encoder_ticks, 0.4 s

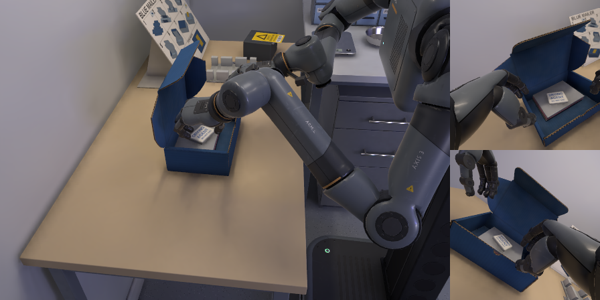R joints 29 51 -71 133 -18 -79 87, 475 -53 123, 40 6 -92, 91 5 40, 31, tips 17 23 124, 26 71 125, 6 71 124, -15 71 120. L joints 9 28 -15 128 33 -76 38, 536 128 158, 3 -42 -90, -99 10 -8, 47, tips 17 -15 123, 26 -78 125, 6 -79 125, -15 -79 121. Torso joints 676. Base. Camera 348 865 699, 14 -76 -63, -99 -16 -3
2374,2632,1244,3564,1841,1153,3041,31,17,23,124,26,71,125,6,71,124,-15,71,120,2146,2367,1876,3504,2419,1185,2482,47,17,-15,123,26,-78,125,6,-79,125,-15,-79,121,676,0,0,2048

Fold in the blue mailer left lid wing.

2370,2557,1179,3446,1744,1165,3084,31,17,23,124,26,71,124,6,71,125,-15,70,120,2145,2367,1876,3504,2418,1187,2481,47,17,-15,123,26,-77,125,6,-79,125,-15,-79,121,677,0,0,2048
